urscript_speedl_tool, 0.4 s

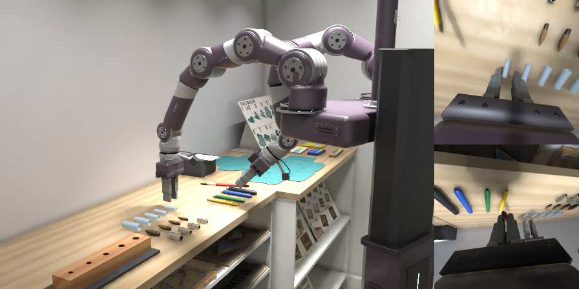R 81 452 1564, -70 71 11, -16 0 -99, 8. L -155 488 1519, 0 100 0, -49 0 -87, 25. Base. Camera 1396, 0 20 98, 100 0 0

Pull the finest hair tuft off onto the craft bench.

speedl(in_tool([0.000, 0.000, 0.000, 0.00, 0.00, 0.00]), a=5) # right
rq_move(255) # right
speedl(in_tool([0.049, -0.093, -0.120, 0.00, 0.00, -0.31]), a=5) # left
rq_move(188) # left
set_base([0.000, 0.000, 0.000])
